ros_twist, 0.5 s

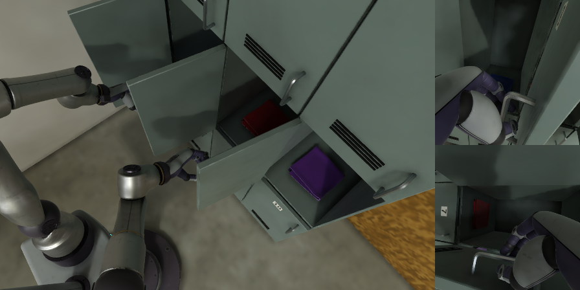R 497 52 1004, 49 -59 -64, 77 63 1, 14, tips 17 38 136, 24 70 138, 6 67 137, -13 68 134. L 477 348 999, 35 -60 -72, -86 -51 0, 14, tips 16 -38 135, 24 -67 137, 6 -70 137, -14 -71 134. Camera 325 -173 1931, 27 27 -92, 81 -58 6

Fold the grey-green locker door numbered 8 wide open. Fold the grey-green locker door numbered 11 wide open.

right_twist: {linear: {x: -0.070, y: 0.072, z: 0.045}, angular: {x: 0.06, y: 0.01, z: 0.07}}
right_gripper: {position: 0.022}
right_thumb: {thumb_x: 0.000, thumb_y: -0.005, thumb_z: 0.001}
right_index: {index_x: 0.000, index_y: 0.000, index_z: 0.000}
right_middle: {middle_x: 0.000, middle_y: 0.003, middle_z: 0.001}
right_ring: {ring_x: 0.000, ring_y: 0.000, ring_z: 0.000}
left_twist: {linear: {x: -0.048, y: 0.063, z: 0.055}, angular: {x: 0.00, y: -0.02, z: 0.04}}
left_gripper: {position: 0.022}
left_thumb: {thumb_x: 0.000, thumb_y: 0.007, thumb_z: 0.001}
left_index: {index_x: 0.000, index_y: -0.005, index_z: 0.000}
left_middle: {middle_x: 0.000, middle_y: 0.002, middle_z: 0.003}
left_ring: {ring_x: 0.000, ring_y: 0.000, ring_z: 0.000}
